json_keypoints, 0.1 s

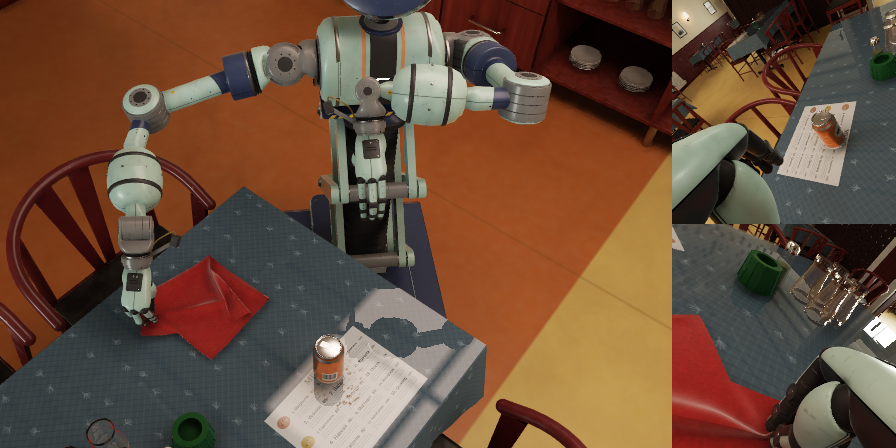R 540 -576 21, 0 2 -100, 98 -17 0, 0, tips 15 40 125, 24 50 126, 5 50 126, -10 43 55. L 445 -85 286, 0 0 -100, -100 0 0, 96, tips 15 12 123, 21 -106 124, 4 -106 125, -13 -107 122. Camera 1411 -251 1384, -63 7 -78, 10 99 1
{"right": {"points": [539.7, -578.7, 141.3, 530.1, -574.8, 21.4, 549.8, -578.2, 21.3], "thumb": [14.6, 40.3, 125.2], "index": [24.1, 49.6, 125.5], "middle": [5.1, 50.3, 126.0], "ring": [-10.1, 43.0, 55.5]}, "left": {"points": [445.1, -85.5, 406.2, 387.0, -85.4, 286.2, 503.0, -85.3, 286.2], "thumb": [15.0, 12.0, 123.1], "index": [21.1, -105.6, 124.2], "middle": [4.0, -106.2, 125.3], "ring": [-12.6, -106.9, 121.5]}}

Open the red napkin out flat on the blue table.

{"right": {"points": [539.8, -578.2, 141.4, 530.2, -574.3, 21.4, 549.9, -577.7, 21.4], "thumb": [16.1, 50.8, 120.7], "index": [23.1, 48.1, 124.0], "middle": [6.1, 48.8, 123.0], "ring": [-10.1, 42.5, 58.0]}, "left": {"points": [444.8, -85.7, 406.2, 387.0, -85.5, 286.1, 503.0, -85.4, 286.3]}}
